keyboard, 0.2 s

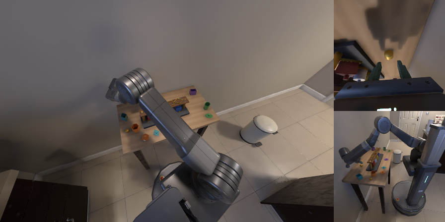R -183 634 580, 55 82 17, -29 0 96, 45. Base. Head 54 52. Camera 1519, 0 79 61, 100 0 0

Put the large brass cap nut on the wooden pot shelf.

> a3 f9 s1 i2 l6
